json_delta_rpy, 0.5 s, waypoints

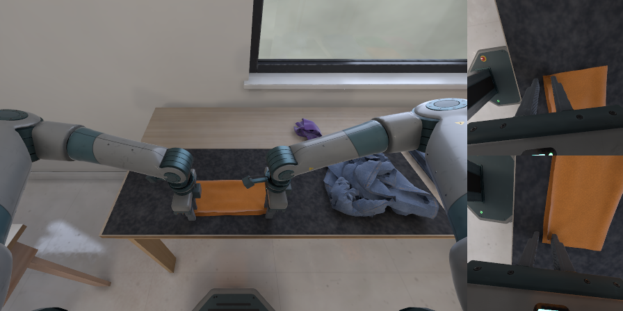R 434 -122 22, -1 0 -100, 100 1 -1, 28. L 426 142 24, -1 0 -100, 100 0 -1, 28. Base. Head 0 49. Camera 134 0 659, 66 0 -75, 0 -100 0

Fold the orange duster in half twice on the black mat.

{"right": {"position": {"x": -14.4, "y": -0.3, "z": 0.0}, "rotation": {"roll": 0.0, "pitch": 3.2, "yaw": -0.2}}, "left": {"position": {"x": -14.5, "y": 0.1, "z": -0.8}, "rotation": {"roll": 0.0, "pitch": 3.1, "yaw": 0.0}}}
